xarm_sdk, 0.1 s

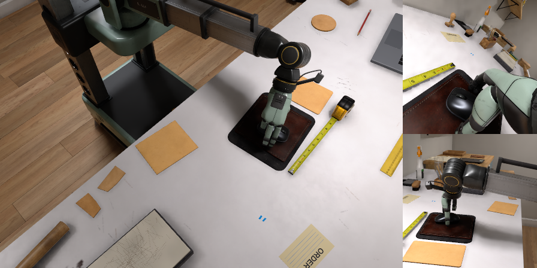R 792 -52 27, 0 -1 -100, 33 -94 0, 83, tips 15 -2 125, 24 96 126, 6 96 125, -10 40 66. Camera 991 -570 844, -36 38 -85, 73 69 -1
arm.set_servo_cartesian([792.5, -52.3, 27.4, 179.7, 0.1, 19.6])
arm.set_gripper_position(731)
arm.move_thumb(15.2, -1.9, 124.6)
arm.move_index(23.5, 95.5, 125.6)
arm.move_middle(6.3, 95.7, 125.4)
arm.move_ring(-9.8, 40.2, 66.3)

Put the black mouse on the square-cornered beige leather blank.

arm.set_servo_cartesian([792.6, -52.3, 27.4, 179.8, 0.0, 19.6])
arm.set_gripper_position(671)
arm.move_thumb(15.2, 2.1, 124.6)
arm.move_index(23.5, 91.5, 125.6)
arm.move_middle(6.3, 90.7, 125.4)
arm.move_ring(-9.8, 40.2, 66.6)
